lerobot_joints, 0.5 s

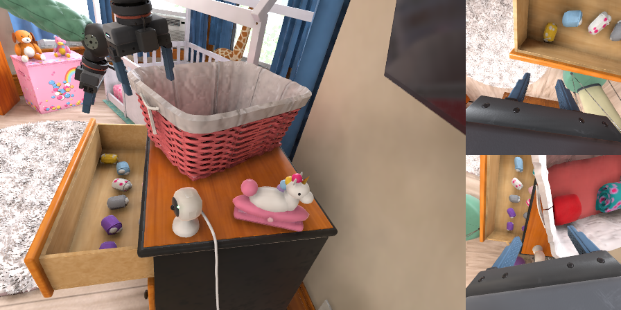R joints -42 138 44 114 106 -64 -17, 736 -238 1027, 20 -5 -98, 95 -25 20, 92. L joints 102 27 -113 94 104 -87 17, 780 90 839, -19 20 -96, -71 -70 -1, 52. Torso joints 556. Camera 356 -655 1231, 75 36 -56, 52 -84 15
{"right_j1.pos": -42.0, "right_j2.pos": 138.2, "right_j3.pos": 43.6, "right_j4.pos": 114.4, "right_j5.pos": 106.0, "right_j6.pos": -64.4, "right_j7.pos": -17.3, "right_grip.pos": 84, "left_j1.pos": 102.2, "left_j2.pos": 27.0, "left_j3.pos": -113.3, "left_j4.pos": 93.8, "left_j5.pos": 104.1, "left_j6.pos": -86.8, "left_j7.pos": 16.8, "left_grip.pos": 47, "t1.pos": 555.7}

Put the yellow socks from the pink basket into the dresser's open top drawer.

{"right_j1.pos": -38.2, "right_j2.pos": 137.3, "right_j3.pos": 44.1, "right_j4.pos": 119.0, "right_j5.pos": 107.5, "right_j6.pos": -66.1, "right_j7.pos": -14.6, "right_grip.pos": 84, "left_j1.pos": 102.4, "left_j2.pos": 26.9, "left_j3.pos": -113.2, "left_j4.pos": 93.6, "left_j5.pos": 104.5, "left_j6.pos": -87.2, "left_j7.pos": 16.6, "left_grip.pos": 47, "t1.pos": 555.0}
